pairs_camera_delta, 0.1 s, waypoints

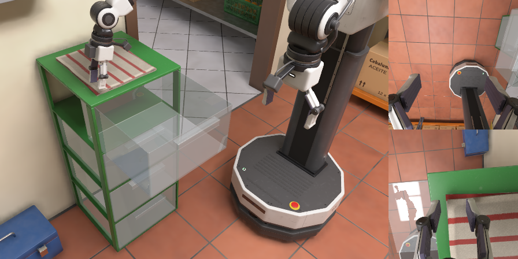R -317 -157 1169, -23 84 50, -66 -51 55, 41. L 201 -33 770, -4 76 65, -69 -49 53, 96. Camera 1580, 4 -76 -65

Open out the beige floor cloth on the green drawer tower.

R: position x=-2 y=+15 z=+13 rotation rx=+0.6 ry=-0.5 rz=-1.3 grip=-14 | L: position x=-1 y=+0 z=+0
